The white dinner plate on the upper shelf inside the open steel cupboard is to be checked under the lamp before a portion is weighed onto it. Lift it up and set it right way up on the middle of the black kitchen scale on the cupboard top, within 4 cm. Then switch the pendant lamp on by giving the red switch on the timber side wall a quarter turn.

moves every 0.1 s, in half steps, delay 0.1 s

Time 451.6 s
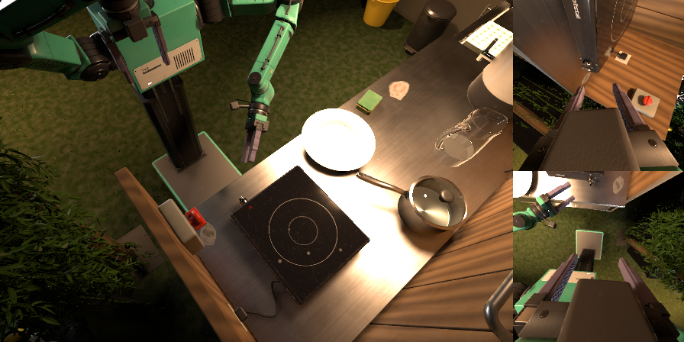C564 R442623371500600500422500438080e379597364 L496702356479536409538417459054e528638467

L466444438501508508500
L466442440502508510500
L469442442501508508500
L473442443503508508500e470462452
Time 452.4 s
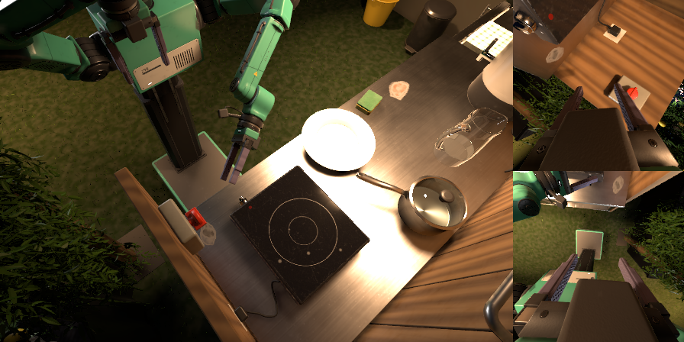C564 R442623371500600500422500438080e379597364 L483678328463536414542424450060e518619443

L483442454501506508500e492512477
L483446458501506506500
L484448460501506506500
L484452462501504504500
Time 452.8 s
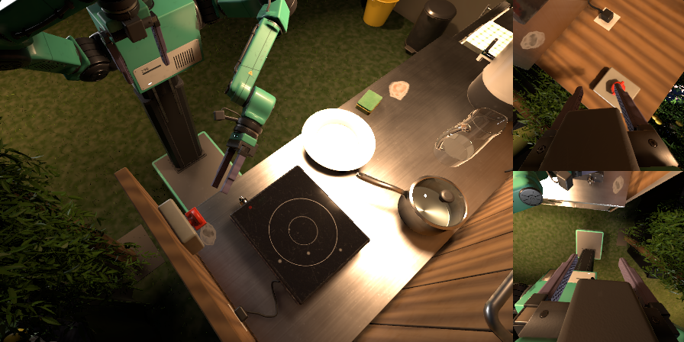C564 R442623371500600500422500438080e379598364 L479666317457536417543427447060e516621437

L484456462499502504500
L484458464499502504500
L487466472500502502500
L494482489
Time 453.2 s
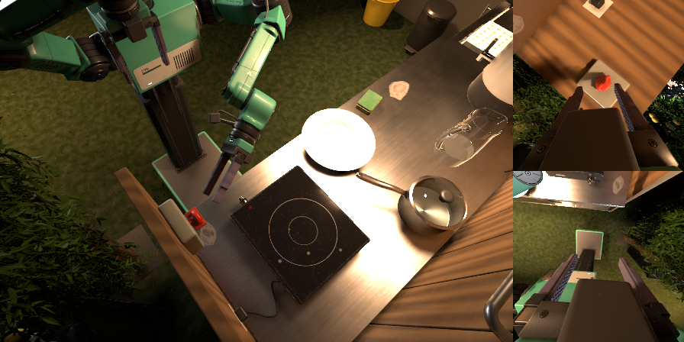C564 R442623371500600500422500438080e379598364 L476656308453535419544429445060e512624430

hold
L501498504498500500500
L501498504
hold
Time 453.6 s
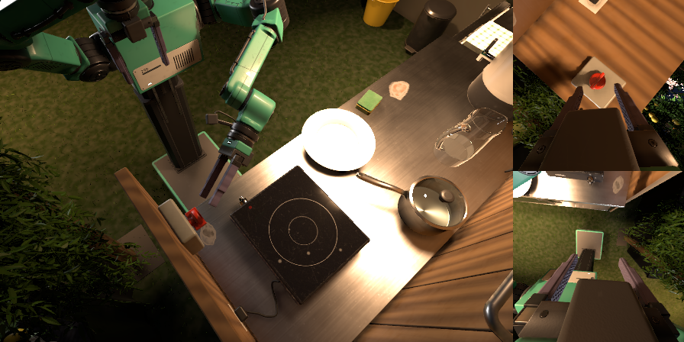C564 R442623371500600500422500438080e379598364 L476654306453535419544430444060e511625429

hold
hold
L499498504
L501498506
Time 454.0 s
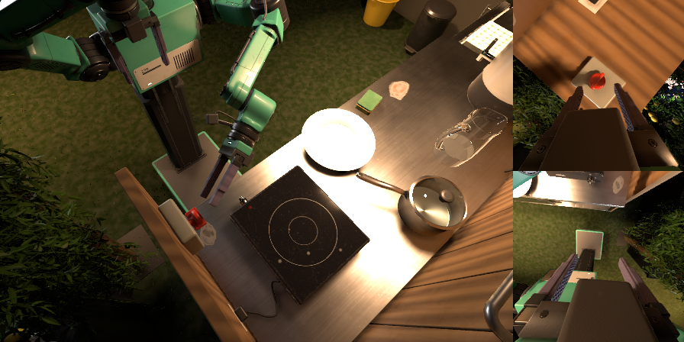C564 R442623371500600500422500438080e379598364 L476654306453534419544429445060e511625429

hold
hold
hold
L498500502
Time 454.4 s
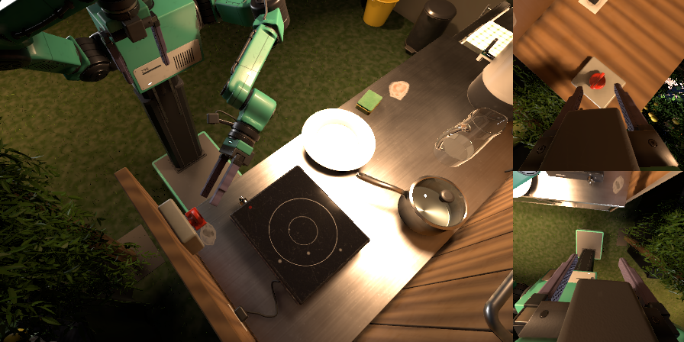C564 R442623371500600500422500438080e379598364 L476654306453534419544429445060e511625429

L496500499
L493502497
L493502495
L493502495
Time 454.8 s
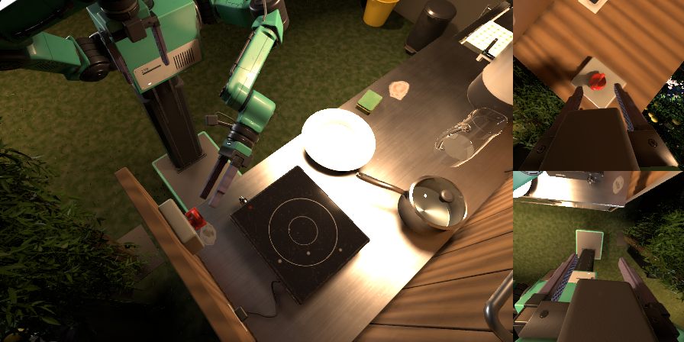C564 R442623371500600500422500438080e379598364 L475655305453534419544429445060e511625428

L493502495
L493502495
L493502495
L493502493
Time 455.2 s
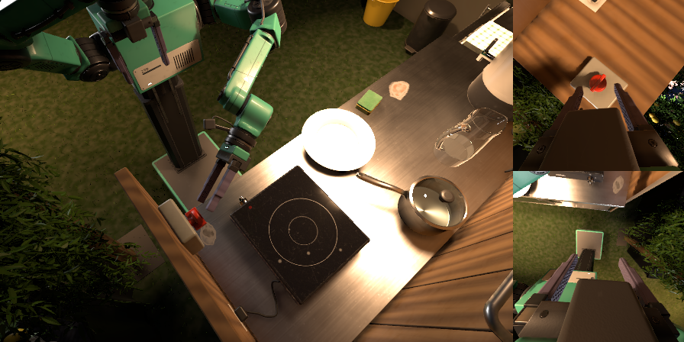C564 R442623371500600500422500438080e379598364 L474656303453534419544429445060e510626426

L493502493
L493502495
L495502495
L495502495
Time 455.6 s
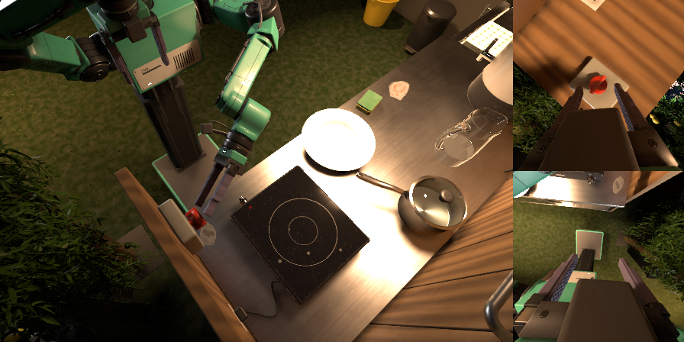C564 R442623371500600500422500438080e379598364 L473657301453534419544429444060e508627424

L493502495
L493502495
L493502495
L495502495
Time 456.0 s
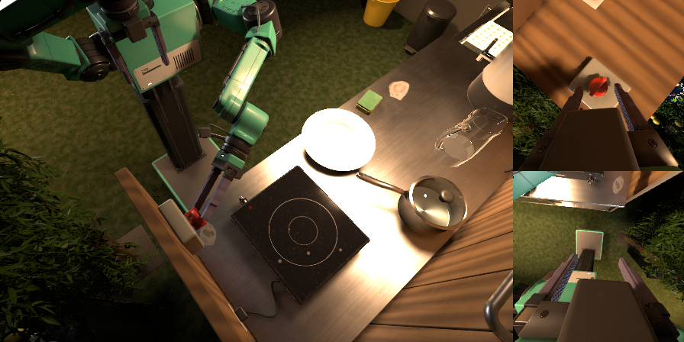C564 R442623371500600500422500438080e379598364 L471658299453534419544429444060e507629422

L495502495
L495502495
L495500495
L493500495
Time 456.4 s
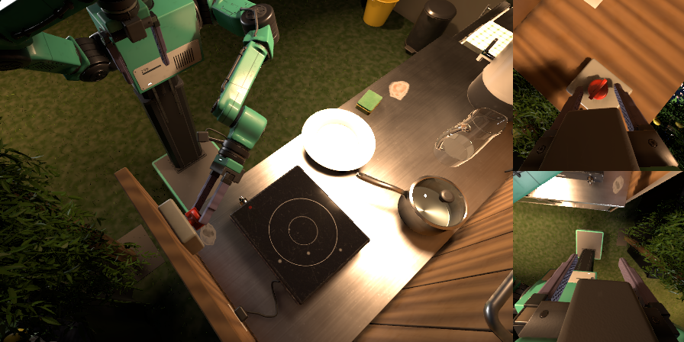C564 R442623371500600500422500438080e379598364 L470658297453534419544429445060e505630420

L493502495
L495502497
hold
hold
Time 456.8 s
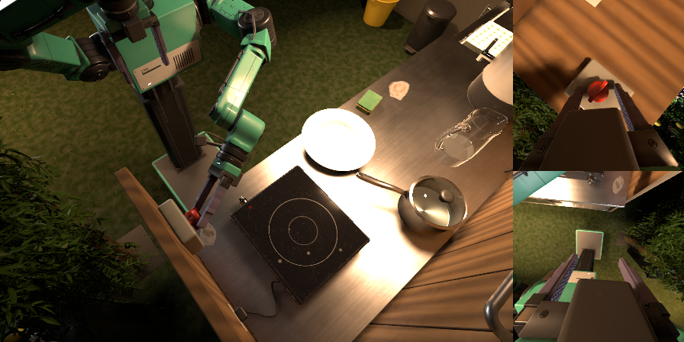C564 R442623371500600500422500438080e379598364 L469659295453534419544429445060e503631418

L499498504
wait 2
L499498504500500500460
L499498504500500500460
L499498504500500500460
L501496504500500500490
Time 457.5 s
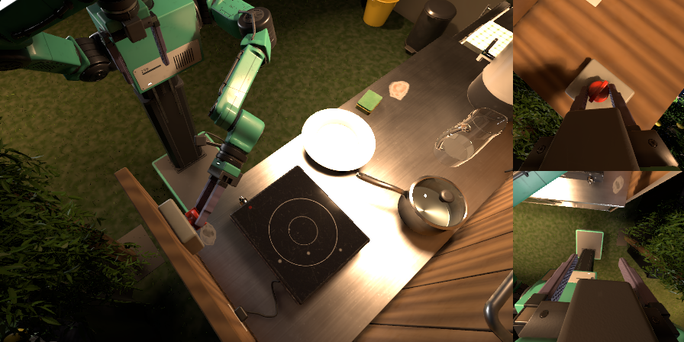C564 R442623371500600500422500438080e379598364 L469659295453535419544430444039e503631418

L501496504500500500490
L501496504498500500490
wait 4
L503494504
L503492504
hold
hold
L503492504495500497500
L503492504489500494500
L503492504484500488500
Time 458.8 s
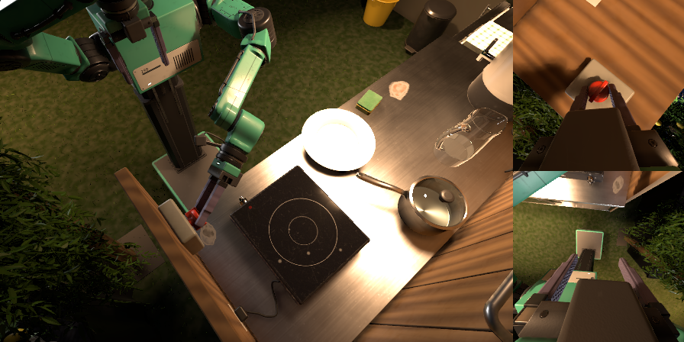C564 R442623371500600500422500438080e379598364 L469659295453534419544429445039e503631419

L501498506500500500500
L501498504
hold
hold
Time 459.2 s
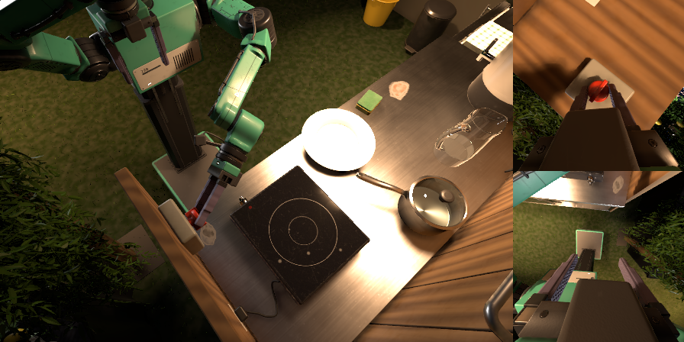C564 R442623371500600500422500438080e379598364 L469659296453534419543428445039e504631419

hold
L501498504500500500524
hold
hold
hold
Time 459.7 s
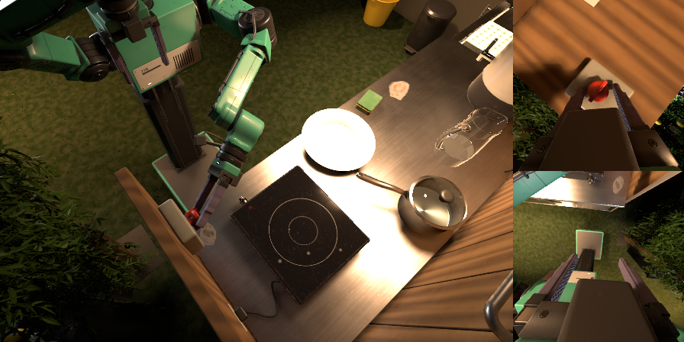C564 R442623371500600500422500438080e379598364 L469659295453534418543428445063e504631419

hold
L497498505496500499500
L496498503491500493500
L496498503486500490500
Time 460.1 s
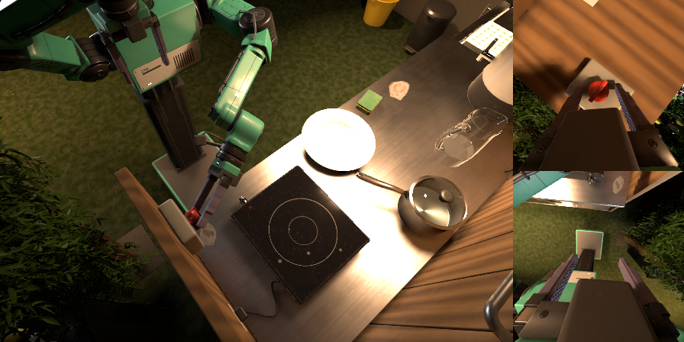C564 R442623371500600500422500438080e379598364 L469659295453533418542427447063e504631419

L498496502482500487500
L499496504477500483500
L499496504475500480500
L499496504472500478500
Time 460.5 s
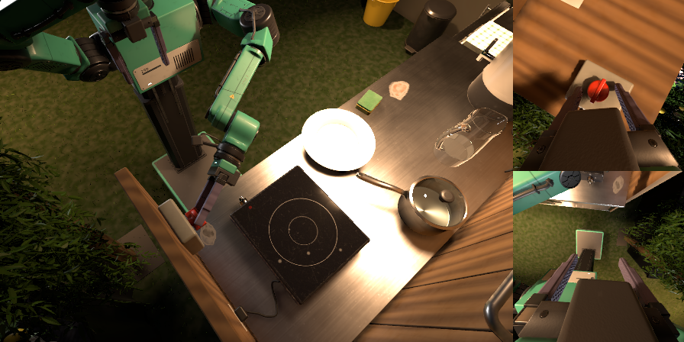C564 R442623371500600500422500438080e379598364 L469659295457525413533415459063e505630420

L498496502470500478500
L498498502470500478500
L499498504472500478500
L501498504472498478500
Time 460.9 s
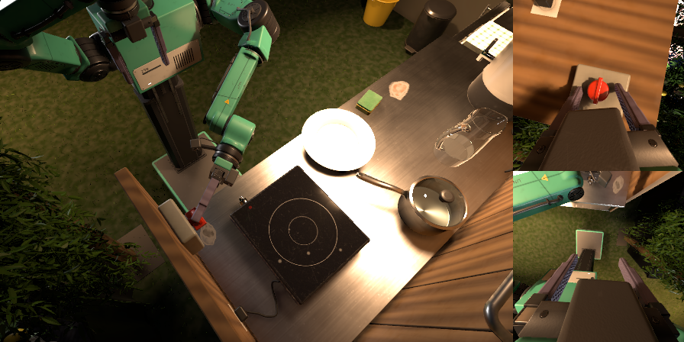C564 R442623371500600500422500438080e379598364 L469659295460513409517404479063e504628420

L499496504470498478500
L499496504470500478500
L499498504472500478500
L501496504472500478500
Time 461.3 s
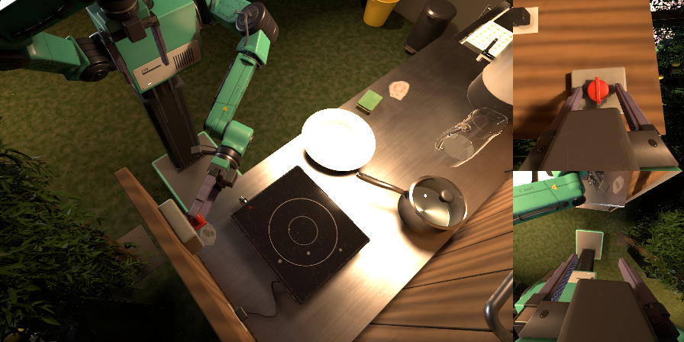C564 R442623371500600500422500438080e379598364 L469658295462500408499400500063e503629419

L501496504470500478500
L498498502471500480500e492526489
L498496502473500480500
L499496504472500478500
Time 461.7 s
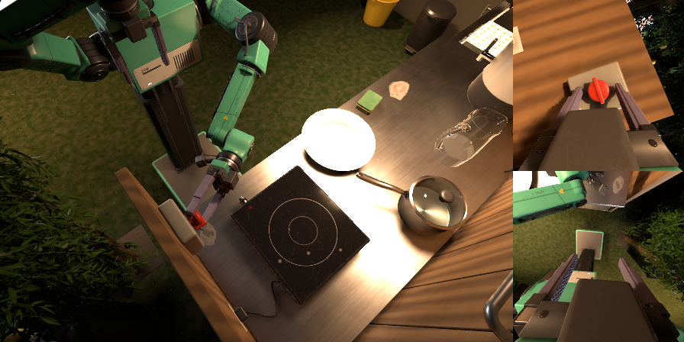C564 R442623371500600500422500438080e379598364 L469658295461487409483404522063e503634417

L501498504470500478500
L501496504471500480500e495542493
L499496506475500480500
L501496506477500481500
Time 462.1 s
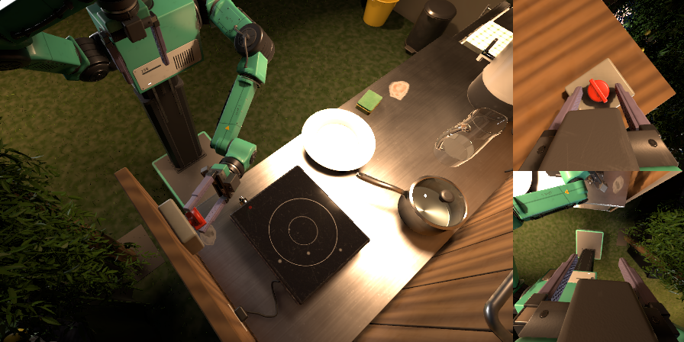C564 R442623371500600500422500438080e379597364 L469658295457475413467415541063e501640415

L499498506479500485500
L499498504484500490500
L499496504489500494500
L499496504493500495500
